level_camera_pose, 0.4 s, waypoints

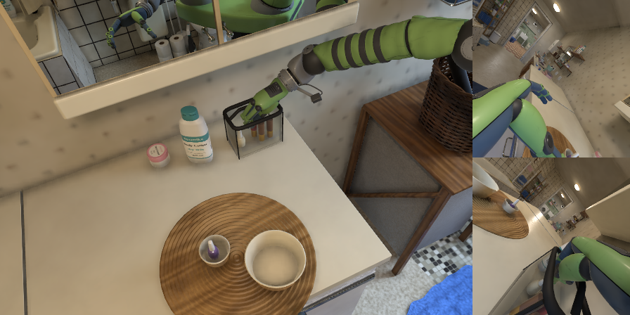R -23 743 743, -48 88 6, -74 -36 -57, 0, tips 16 32 146, 15 49 144, 6 34 79. L -3 648 145, -51 22 83, 86 4 52, 118, tips 15 27 141, 23 -110 144, 6 -110 144. Camera 1699, -7 77 64, 100 9 0
R494686436452588506426464443000t500500500i500500500m500500500 L499662286449522583586504552118t500500500i500500500m500500500

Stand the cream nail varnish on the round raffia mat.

R491681433441581503435455439009t498489500i500511500m500500502
